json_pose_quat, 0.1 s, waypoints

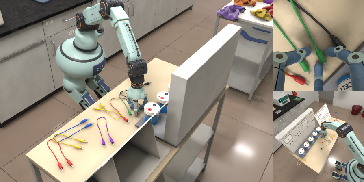R 492 -327 16, 0 0 -100, 99 -10 0, 32, tips 0 -25 146, 21 13 146, -21 12 146. Base. Camera 1003 -1303 984, -37 70 -61, 88 48 2
{"arm": {"position": [0.492, -0.327, 0.016], "rotation": [0.002, 0.742, 0.671, 0.000], "gripper": 0.032, "thumb": [0.000, -0.025, 0.146], "index": [0.021, 0.013, 0.146], "middle": [-0.021, 0.012, 0.146]}, "base": [0.000, 0.000, 0.000]}

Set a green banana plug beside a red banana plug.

{"arm": {"position": [0.495, -0.332, 0.012], "rotation": [0.000, 0.763, 0.647, -0.001], "gripper": 0.033}, "base": [-0.001, 0.000, 0.000]}
